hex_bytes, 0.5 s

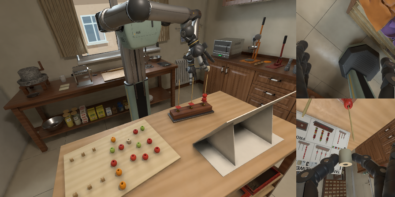R 320 272 778, 46 84 -28, 52 0 86, 20, tips 0 -20 145, 23 89 140, 0 17 146, -23 90 139. L 378 546 1216, 11 99 -13, -45 -7 -89, 126, tips 0 76 145, 23 -74 147, 0 -74 147, -23 -74 147. Base. Camera 1431, -5 50 87, 100 9 0

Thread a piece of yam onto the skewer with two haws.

8008CA824800800800F4B8008008008008008008008008008008008007FE8017FF800800800000800800800800800800800800800800800800800800800
